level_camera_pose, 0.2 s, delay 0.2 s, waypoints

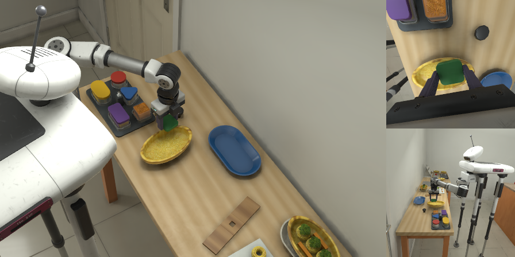R -27 1305 1037, 0 100 0, 74 0 67, 56. Base. Camera 1418, 4 79 61, 100 -5 0
R493826509500600500574500567056 B500500500

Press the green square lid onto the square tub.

R478827525500600500577500564043
